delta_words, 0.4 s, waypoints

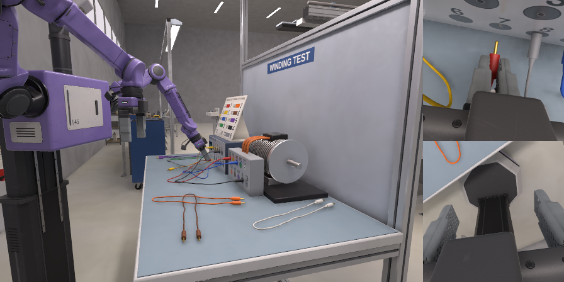R -252 92 763, 0 100 0, -14 0 -99, 94. L -26 294 1345, 48 87 12, 25 0 -97, 11. Base. Camera 351, 0 14 99, 100 1 0

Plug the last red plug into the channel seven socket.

R right 0 L right 11 up 1 away 2 tipaway 0 close 11 B500500500
